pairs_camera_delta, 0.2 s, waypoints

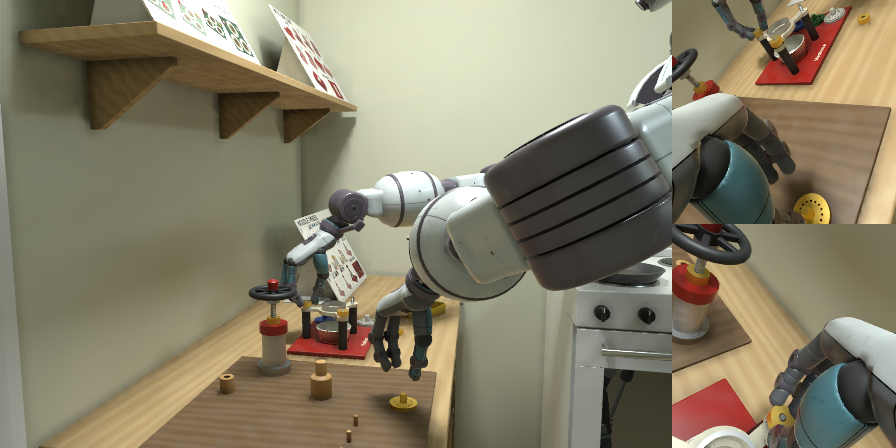R -73 183 1365, 2 99 12, -97 4 -26, 17, tips 21 38 153, 34 77 154, 9 75 154. L 120 253 1000, 0 99 11, 59 9 -80, 40, tips 21 -28 153, 34 -88 154, 9 -88 154. Base. Camera 457, -1 -99 -12

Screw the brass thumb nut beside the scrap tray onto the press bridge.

R: position x=+0 y=+0 z=-2 rotation rx=+0.3 ry=+16.8 rz=+2.5 grip=-15 thumb thumb_x=+2 thumb_y=+13 thumb_z=-3 index index_x=-1 index_y=-5 index_z=-2 middle middle_x=+0 middle_y=-6 middle_z=-2 | L: position x=+0 y=+0 z=+0 thumb thumb_x=+0 thumb_y=+0 thumb_z=+0 index index_x=+0 index_y=+1 index_z=+0 middle middle_x=+0 middle_y=+0 middle_z=+0 | base forward=+0 left=+0 turn_left=+0.0
